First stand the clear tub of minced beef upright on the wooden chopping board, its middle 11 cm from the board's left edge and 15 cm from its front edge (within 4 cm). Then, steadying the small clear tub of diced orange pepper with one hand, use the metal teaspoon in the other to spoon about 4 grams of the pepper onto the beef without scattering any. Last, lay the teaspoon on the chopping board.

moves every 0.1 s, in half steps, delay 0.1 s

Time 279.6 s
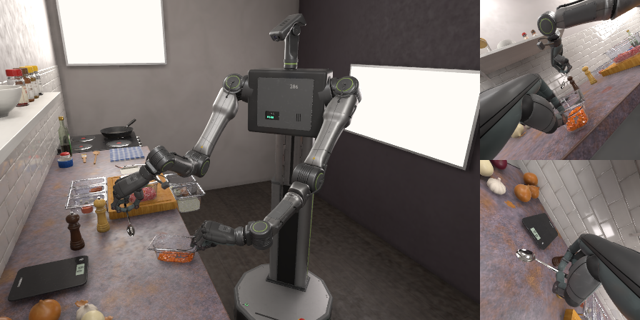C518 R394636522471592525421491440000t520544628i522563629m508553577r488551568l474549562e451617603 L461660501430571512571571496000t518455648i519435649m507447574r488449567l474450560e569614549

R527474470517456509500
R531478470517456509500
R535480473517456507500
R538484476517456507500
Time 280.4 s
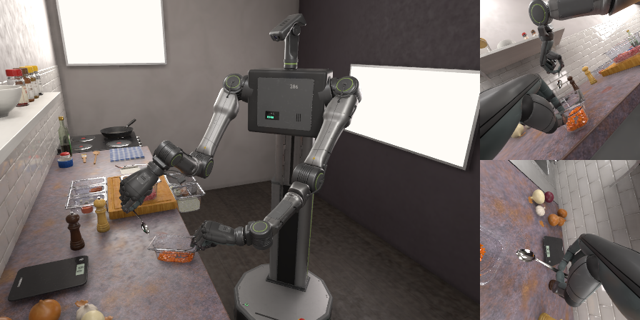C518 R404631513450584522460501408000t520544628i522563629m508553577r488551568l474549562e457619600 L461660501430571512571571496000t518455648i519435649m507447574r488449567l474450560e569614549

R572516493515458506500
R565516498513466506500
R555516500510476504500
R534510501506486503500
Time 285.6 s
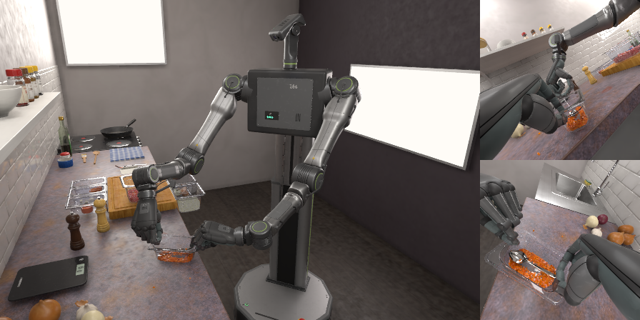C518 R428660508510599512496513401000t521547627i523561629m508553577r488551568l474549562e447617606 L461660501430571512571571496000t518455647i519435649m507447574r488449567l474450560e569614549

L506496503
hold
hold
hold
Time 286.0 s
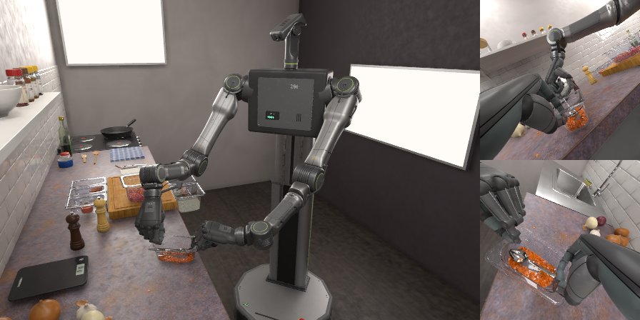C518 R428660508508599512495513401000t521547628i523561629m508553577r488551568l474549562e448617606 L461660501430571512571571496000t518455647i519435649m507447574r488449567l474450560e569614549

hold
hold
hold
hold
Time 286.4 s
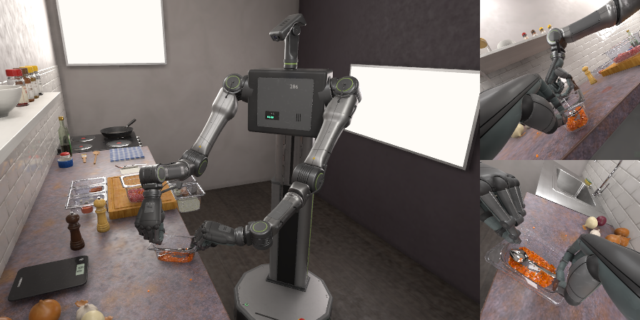C518 R428660508508599513495513401000t521547628i523561629m508553577r488551568l474549562e448618606 L461660501430571512571571496000t518455647i519435649m507447574r488449567l474450560e569614549

hold
hold
hold
hold
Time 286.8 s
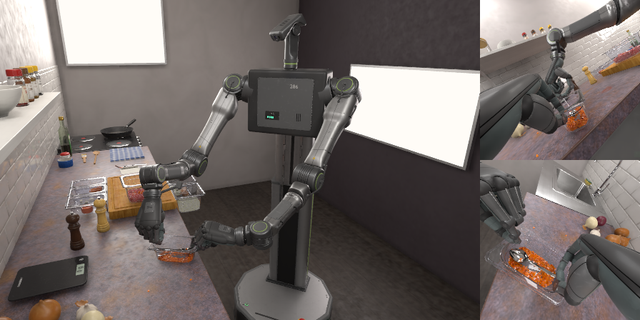C518 R428660508508599513495513401000t521547628i523561629m508553577r488551568l474549562e448618606 L461660501430571512571571496000t518455647i519435649m507447574r488449567l474450560e569614549

hold
hold
hold
hold
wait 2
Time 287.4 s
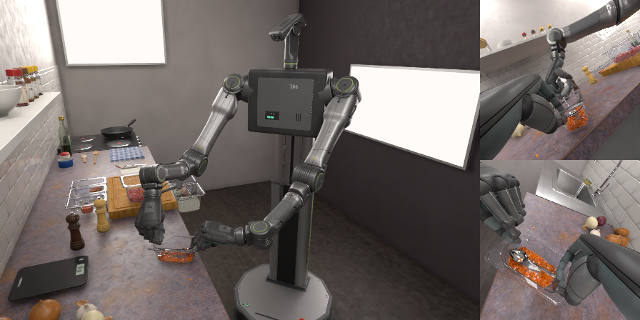C518 R428660508508599513495513401000t521547628i523561629m508553577r488551568l474549562e448618606 L461660501430571512571571496000t518455647i519435649m507447574r488449567l474450560e569614549

hold
hold
hold
hold
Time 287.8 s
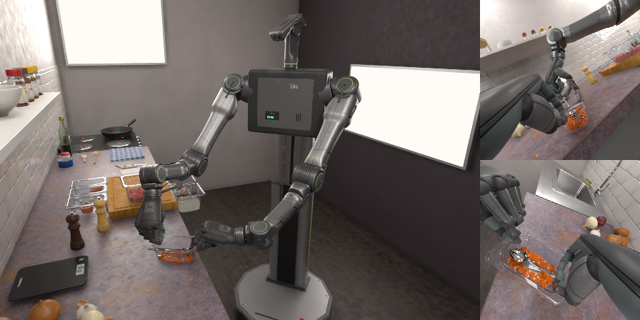C518 R428660508508599513495513401000t521547628i523561629m508553577r488551568l474549562e448618606 L461660501430571512571571496000t518455647i519435649m507447574r488449567l474450560e569614549

hold
hold
hold
hold
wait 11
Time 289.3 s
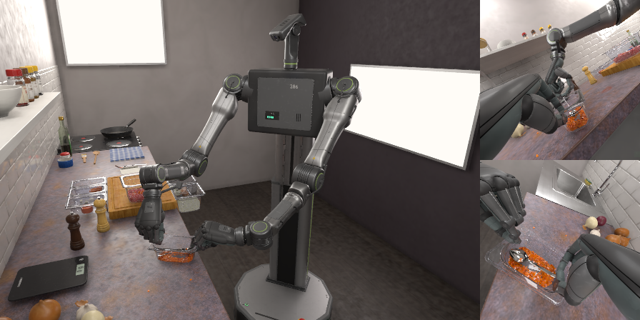C518 R428660508508599513495513401000t521547628i523561629m508553577r488551568l474549562e448618606 L461660501430571512571571496000t518455647i519435649m507447574r488449567l474450560e569614549

hold
hold
hold
hold
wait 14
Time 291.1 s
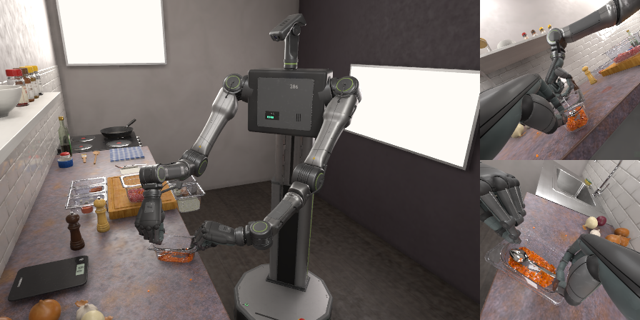C518 R428660508508599513495513401000t521547628i523561629m508553577r488551568l474549562e448618606 L461660501430571512571571496000t518455647i519435649m507447574r488449567l474450560e569614549

hold
hold
hold
hold
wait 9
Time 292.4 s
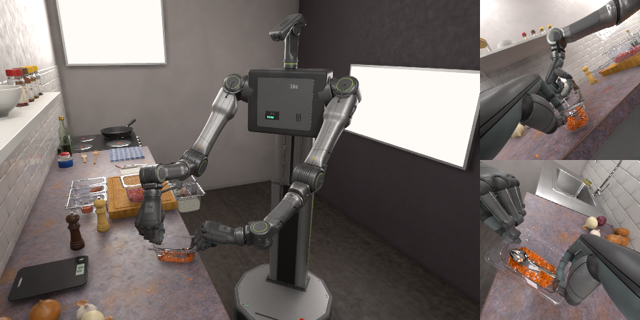C518 R428660508508599513495513401000t521547628i523561629m508553577r488551568l474549562e448618606 L461660501430571512571571496000t518455647i519435649m507447574r488449567l474450560e569614549

hold
hold
hold
hold
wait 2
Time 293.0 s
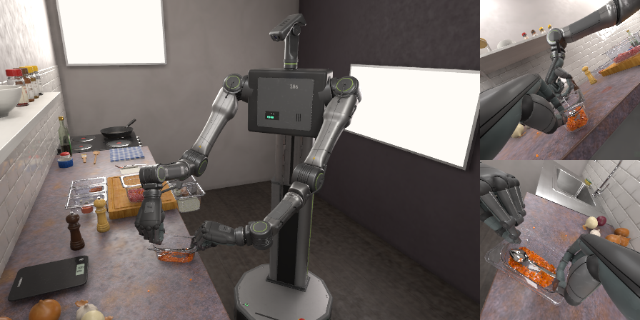C518 R428660508508599513495513401000t521547628i523561629m508553577r488551568l474549562e448618606 L461660501430571512571571496000t518455647i519435649m507447574r488449567l474450560e569614549

hold
hold
hold
hold
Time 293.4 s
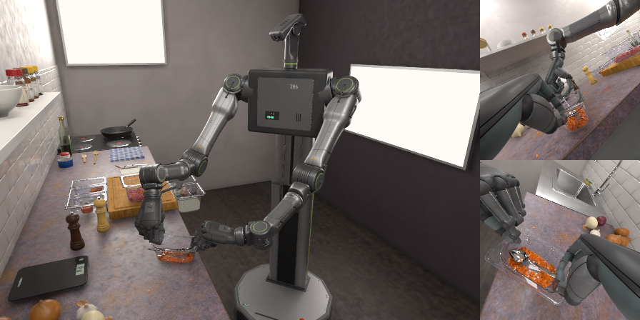C518 R428660508508599513495513401000t521547628i523561629m508553577r488551568l474549562e448618606 L461660501430571512571571496000t518455647i519435649m507447574r488449567l474450560e569614549

hold
hold
hold
hold
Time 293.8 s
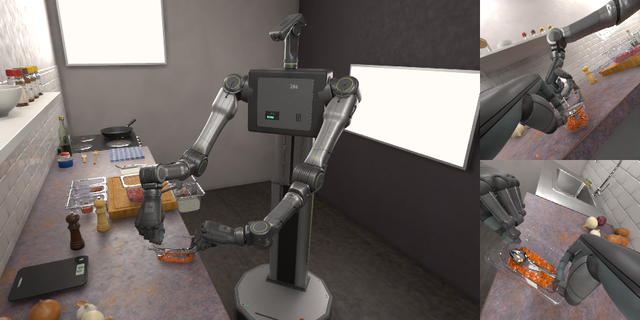C518 R428660508508599513495513401000t521547628i523561629m508553577r488551568l474549562e448618606 L461660501430571512571571496000t518455647i519435649m507447574r488449567l474450560e569614549

hold
hold
hold
hold
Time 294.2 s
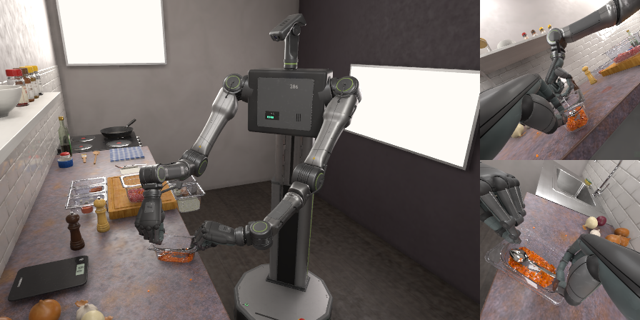C518 R428660508508599513495513401000t521547628i523561629m508553577r488551568l474549562e448618606 L461660501430571512571571496000t518455647i519435649m507447574r488449567l474450560e569614549

hold
hold
hold
hold
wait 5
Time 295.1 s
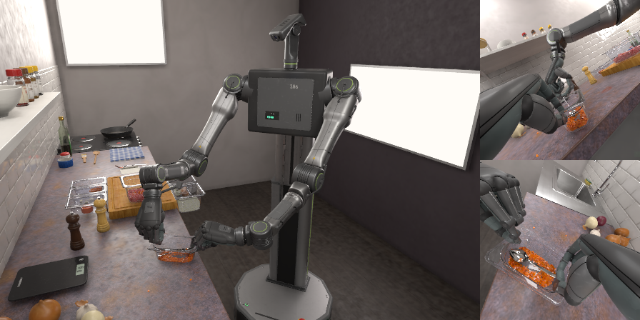C518 R428660508508599513495513401000t521547628i523561629m508553577r488551568l474549562e448618606 L461660501430571512571571496000t518455647i519435649m507447574r488449567l474450560e569614549

hold
hold
hold
hold
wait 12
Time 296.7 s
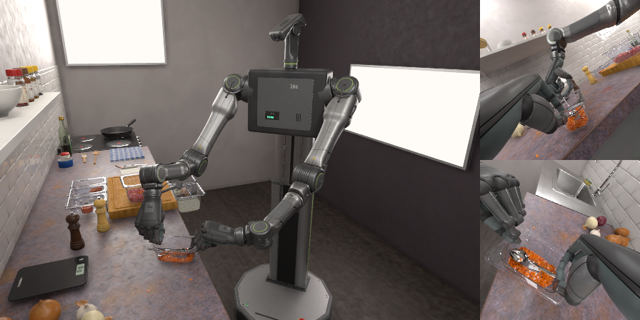C518 R428660508508599513495513401000t521547628i523561629m508553577r488551568l474549562e448618606 L461660501430571512571571496000t518455647i519435649m507447574r488449567l474450560e569614549

hold
hold
hold
hold
hold
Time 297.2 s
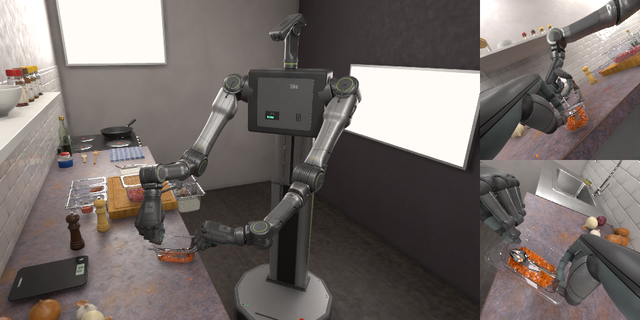C518 R428660508508599513495513401000t521547628i523561629m508553577r488551568l474549562e448618606 L461660501430571512571571496000t518455647i519435649m507447574r488449567l474450560e569614549

hold
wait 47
R504486501
R506474501
R510464502498500502500
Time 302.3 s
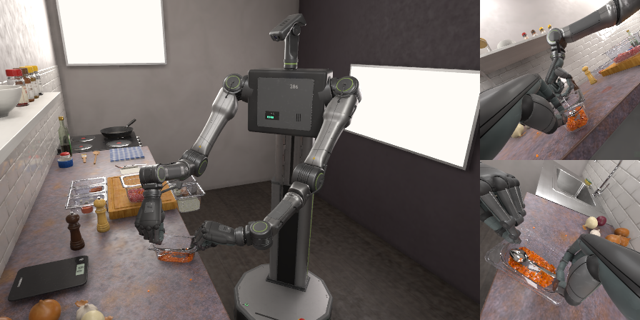C518 R428659508508599512495513401000t521547628i523561629m508553577r488551568l474549562e448617606 L461660501430571512571571496000t518455647i519435649m507447574r488449567l474450560e569614549

R516462500496500501500
R530466501492500501500
R547470499486502500500
R561476499482502501500
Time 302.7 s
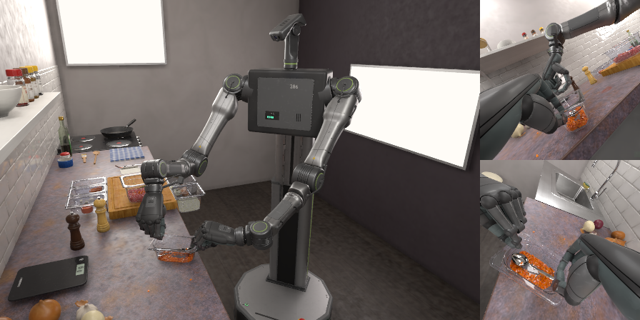C518 R430654507508599509495510401000t521547628i523561629m508553577r488551568l474549562e449619607 L461660501430571512571571496000t518455647i519435649m507447574r488449567l474450560e569614549

R565480500479502503500
R559484499482502501500
R549488499486502502500
R533492499
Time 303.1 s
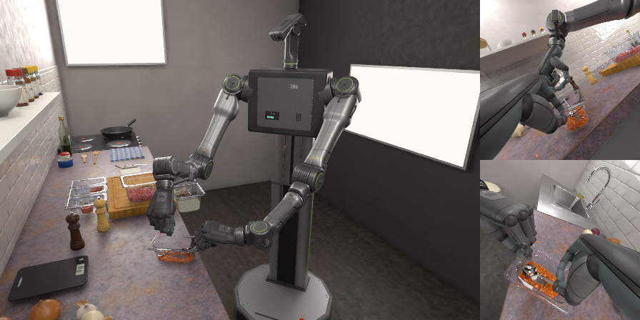C518 R440651507507600498494499400000t521547628i523561629m508553577r488551568l474549562e457625611 L461660501430571512571571496000t518455647i519435649m507447574r488449567l474450560e569614549

R518494501
R508496501498500500500
hold
hold
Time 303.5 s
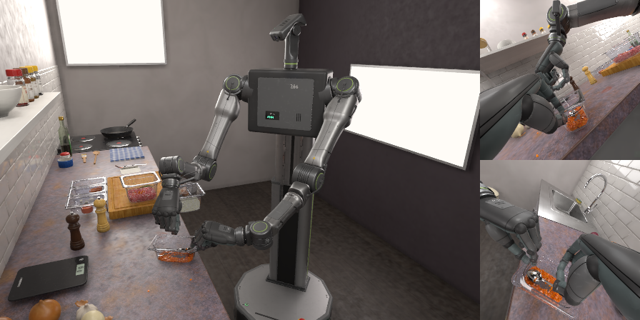C518 R443650506506600496493496400000t521547628i523561629m508553577r488551568l474549562e458626612 L461660501430571512571571496000t518455647i519435649m507447574r488449567l474450560e569614549

hold
hold
Rt500501501i500501503m500499501
Rt501493510i497516515m499497516r500500501
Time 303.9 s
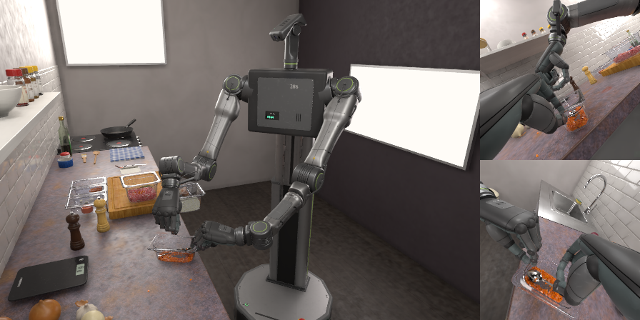C518 R443650506507600496493496400000t521547628i523561630m508553577r488551568l474549562e458626612 L461660501430571512571571496000t518455647i519435649m507447574r488449567l474450560e569614549

Rt497468521i498538521m498515552r500499502l501500502
Rt495448517i501556513m499552566r500500505l501498503
Rt496456508i506538504m499565549r500499505l501498506
Rt500475499i506520498m501549518l500499504
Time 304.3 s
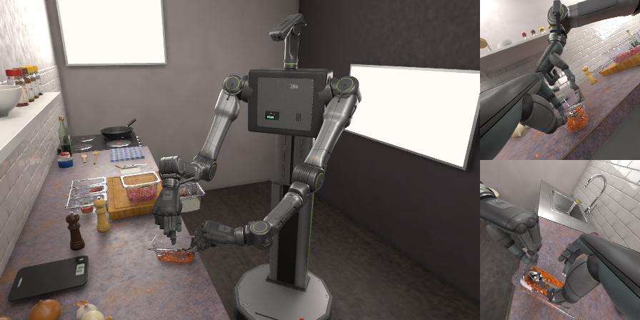C518 R443651506507600496493496400089t517499649i523616650m506596647r488550573l475547566e458626612 L461660501430571512571571496000t518455647i519435649m507447574r488449567l474450560e569614549

Rt501488498i505506499m501523502r500500502l500500504
Ri503505499m501514500r500500502l500500502
Ri501504499r500500502l500500502
Rt500505501i500498500m500497500r500498504l500500502
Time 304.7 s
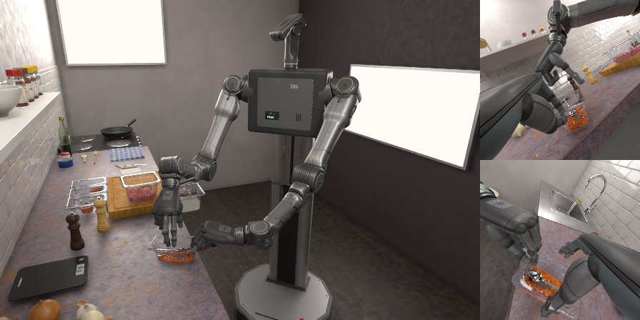C518 R443650506507600496493496400114t518487647i528624649m507624649r488549576l474547570e458626612 L461660501430571512571571496000t518455647i519435649m507447574r488449567l474450560e569614549

Rt500509501i500493500m500489500
Rt500511501i500491500m500488500r500499502
Rt500510500i500491500m500490500
Rt500510500i500491500m500490500
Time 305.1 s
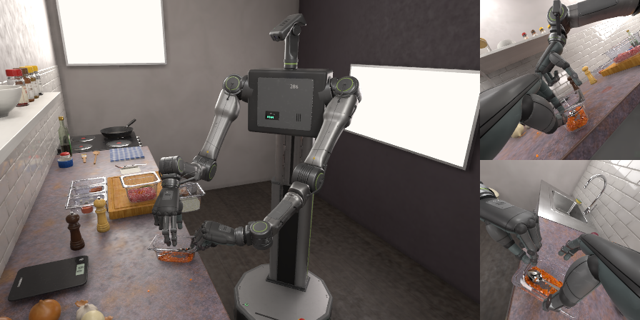C518 R443650506507600496493496400094t518500648i528613649m507611649r488548579l474547571e458626612 L461660501430571512571571496000t518455647i519435649m507447574r488449567l474450560e569614549

Rt500510500i500490500m500489500
Rt500511500i500489500m501489500
Rt500510500i500489500m501489500
Rt500510500i500489500m500490500
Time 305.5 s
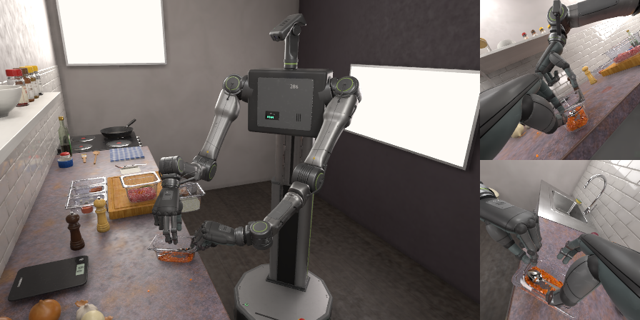C518 R443650506507600496493496400067t518513648i528599649m508596649r488548579l474547571e458626612 L461660501430571512571571496000t518455647i519435649m507447574r488449567l474450560e569614549

Rt500509500i500490500m500490500
Rt500509500i500490500m500490500
Rt500509500i500489500m500489500
Rt500510500i500489500m500489500
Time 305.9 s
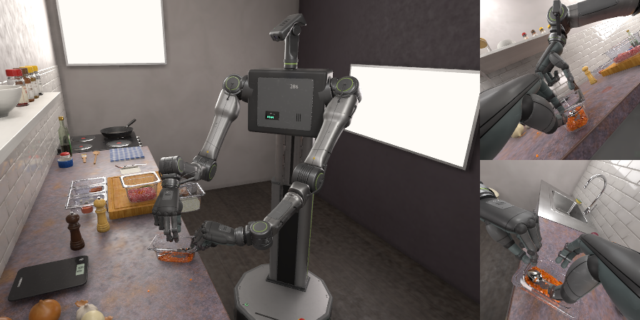C518 R443650506507600496493496400043t518524648i528586649m508583649r488548579l474547571e458626612 L461660501430571512571571496000t518455647i519435649m507447574r488449567l474450560e569614549

Rt500511500i500489500m500489500
Rt500511500i500489500m500495500
Rt500507500i500495500m500495500
Rt500505500i500496500
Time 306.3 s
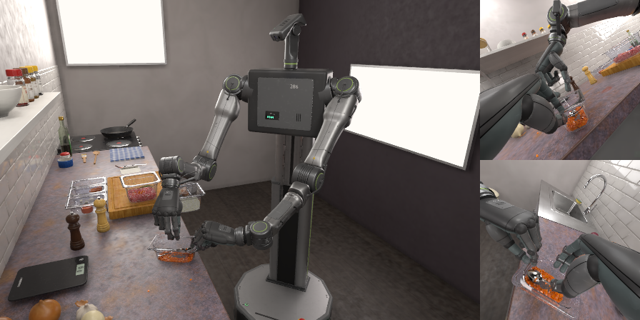C518 R443650506507600496493496400019t518537648i528573649m508573649r488548579l474547571e458626612 L461660501430571512571571496000t518455647i519435649m507447574r488449567l474450560e569614549

Rt500502499m500498499
Rt500509497i499494498m500496498r500500498l501500498
Rt499502500i500499500m500501500r500500499l501500500
Rm500501501r500500501
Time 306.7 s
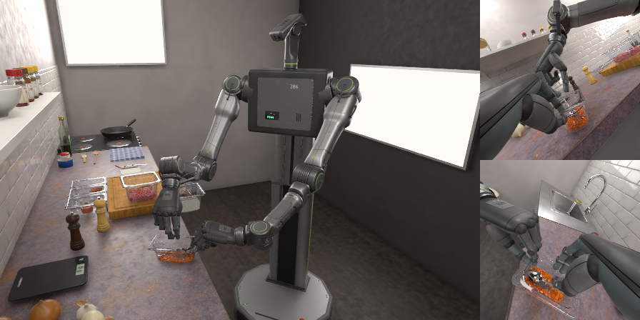C518 R443650506507600496493496400008t518543647i528569648m508570648r488548578l475547570e458626612 L461660501430571512571571496000t518455647i519435649m507447574r488449567l474450560e569614549

Rt500497501r500500501
Ri500501500
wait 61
R502508502500498498500t500501500i500499500m500498500
R502518502501498496500t500502500
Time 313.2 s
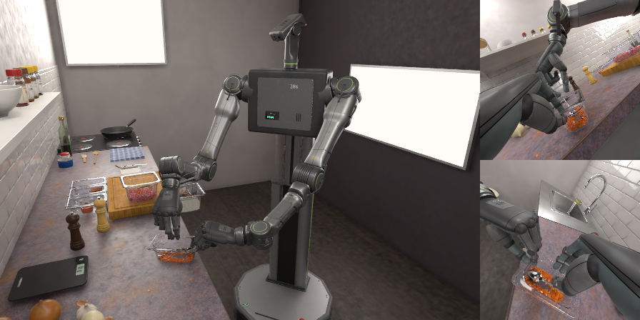C518 R443650506507600496493496400013t518540648i528571649m508571649r488548579l475547571e458626612 L461660501430571512571571496000t518455647i519435649m507447574r488449567l474450560e569614549

R500530502501496494500t501508498i500496499m500496498r500500498l500500498
R500534502499496494500t500501500i500499500m500499500r499500500l500499500
R499534504499496494500m500501500r500500501
R499530504r500500501l500500501
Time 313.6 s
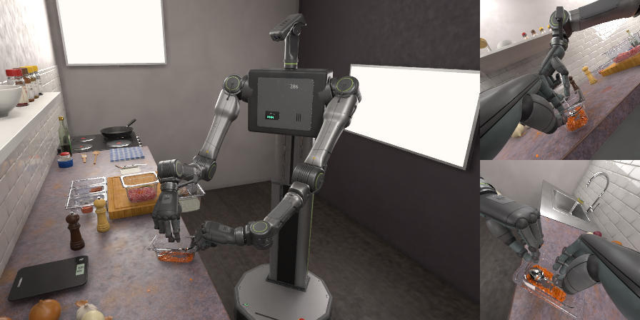C518 R443655506510599496495497400007t518544647i528569649m508568649r488548578l475546571e457626613 L461660501430571512571571496000t518455647i519435649m507447574r488449567l474450560e569614549

R500518502499498496500
hold
R502500500
R504498501500500500500
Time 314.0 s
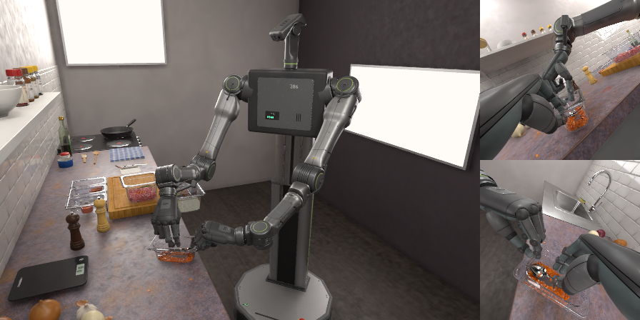C518 R442659507512599496496496400010t518542648i528569649m508570649r488548579l474546571e457626614 L461660501430571512571571496000t518455647i519435649m507447574r488449567l474450560e569614549

hold
hold
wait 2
R504500503
R504504503
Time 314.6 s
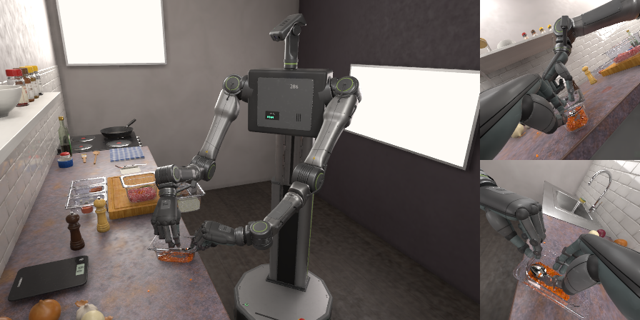C518 R442659506512599496496496400010t518542648i528569649m508570649r488548579l474546571e457627614 L461660501430571512571571496000t518455647i519435649m507447574r488449567l474450560e569614549

R504510503
R502512500
R502512500
R502510500
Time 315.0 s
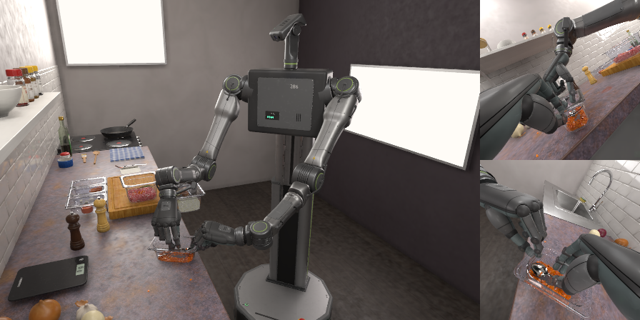C518 R442661506512599496496496400010t518542648i528569649m508570649r488548579l474546571e457627614 L461660501430571512571571496000t518455647i519435649m507447574r488449567l474450560e569614549

R504512503
R504512503m500500501
R504512503
R502512500
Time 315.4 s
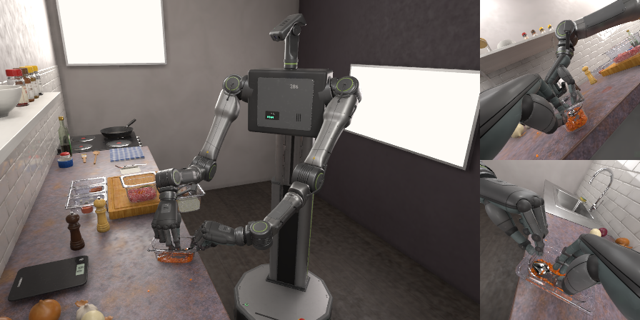C518 R442663507512599496496496400009t518543648i528569649m508569649r488548579l474546571e458627614 L461660501430571512571571496000t518455647i519435649m507447574r488449567l474450560e569614549

R502496500
R502494502
Rm500503501
Rt499498501
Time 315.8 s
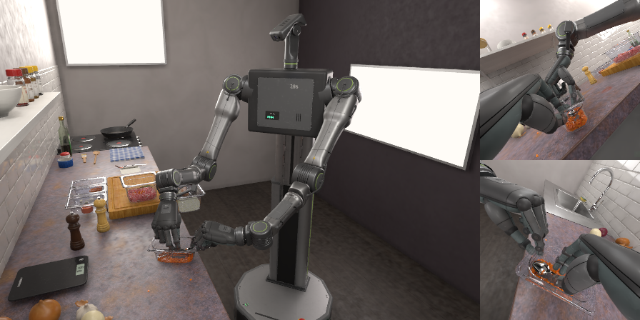C518 R442663507512599496496496400008t518543648i528569649m508568649r488548579l474546571e458627614 L461660501430571512571571496000t518455647i519435649m507447574r488449567l474450560e569614549

Rm500503501
hold
Rt500498500m500502500
hold
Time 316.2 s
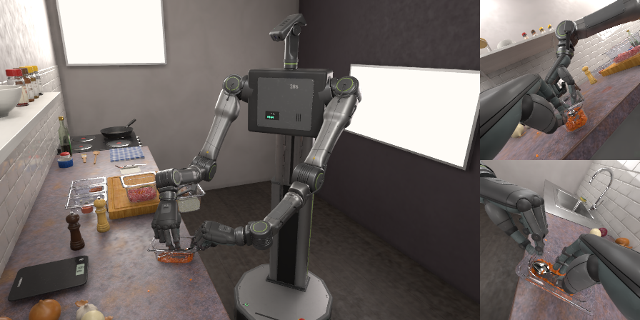C518 R442663507512599496496496400009t518542648i528569649m508570649r488548579l474546571e458627614 L461660501430571512571571496000t518455647i519435649m507447574r488449567l474450560e569614549

R504498501
hold
hold
hold
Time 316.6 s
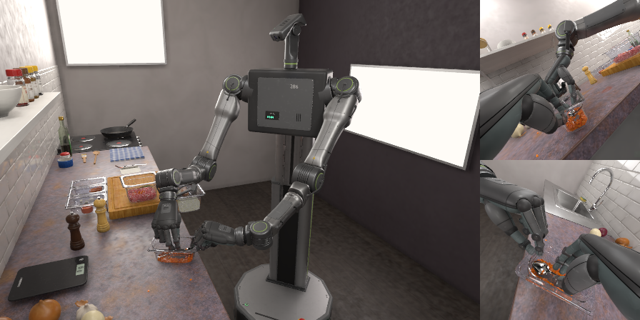C518 R442663507512599496496496400009t518542648i528569649m507569649r488548579l474546571e458627614 L461660501430571512571571496000t518455647i519435649m507447574r488449567l474450560e569614549

hold
hold
hold
Rt500497501m500503501
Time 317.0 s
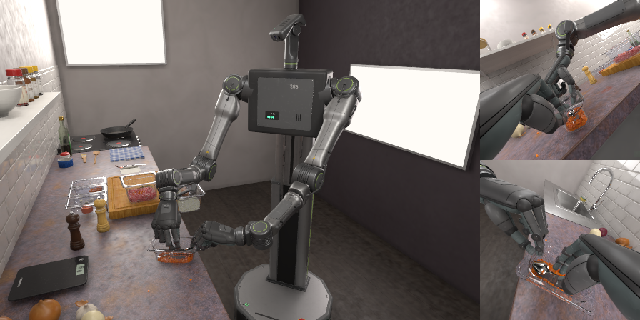C518 R442663507512599496496496400009t518542648i528569649m507569649r488548579l474546571e458627614 L461660501430571512571571496000t518455647i519435649m507447574r488449567l474450560e569614549

hold
hold
hold
Rt501498500
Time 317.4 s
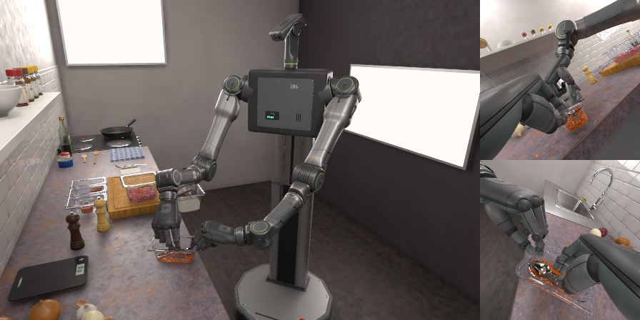C518 R442663507512599496496496400010t517542648i528569649m507569649r488548579l474546571e458627614 L461660501430571512571571496000t518455647i519435649m507447574r488449567l474450560e569614549

hold
hold
Rt501497501m500503502
hold
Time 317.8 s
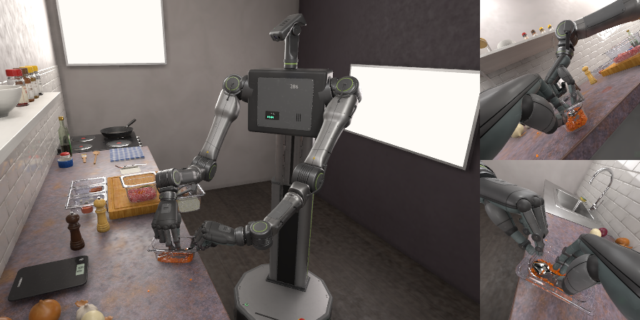C518 R442663507512599496496496400009t518542648i528569649m507569649r488548579l474546571e458627614 L461660501430571512571571496000t518455647i519435649m507447574r488449567l474450560e569614549

hold
hold
hold
Rm501503500
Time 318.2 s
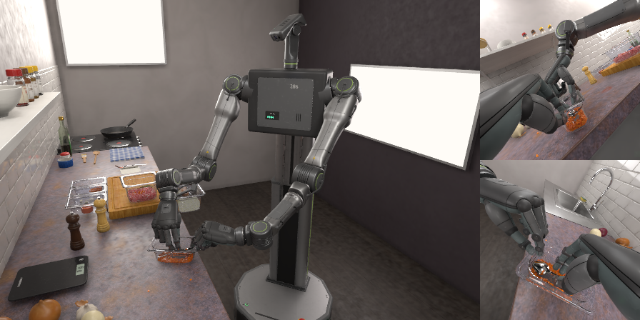C518 R442663507512599496496496400010t518542648i528569649m507570650r488548579l474546571e458627614 L461660501430571512571571496000t518455647i519435649m507447574r488449567l474450560e569614549

hold
hold
hold
L504496503
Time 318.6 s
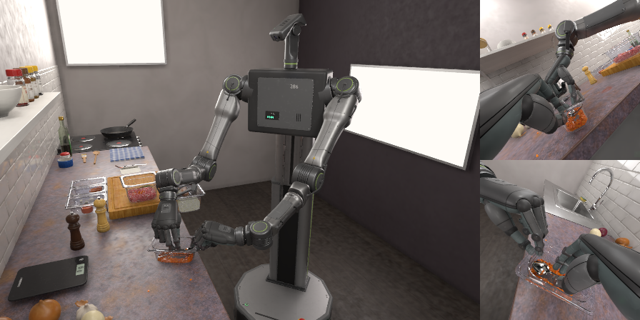C518 R442663507512599496496496400010t518542648i528569649m508570649r488548579l474546571e458627614 L461660501430571512571571496000t518455647i519435649m507447574r488449567l474450560e569614549

Rm500503501
hold
hold
hold
